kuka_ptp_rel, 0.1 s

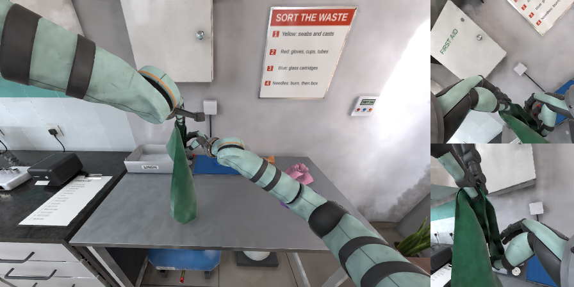R joints 67 21 -42 92 45 -50 105, 559 130 337, 12 89 -44, 97 -1 26, 37, tips 13 14 105, 18 64 105, 3 64 105. L joints 160 49 -138 114 83 -53 122, 521 118 441, 48 5 -88, -87 -9 -48, 0, tips 11 -35 105, 19 -42 106, 3 -46 104. Torso joints 334. Base. Head 2 27. Camera 109 3 599, 87 2 -50, 3 -100 0

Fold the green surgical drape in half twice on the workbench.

R: GRIP(37.8)
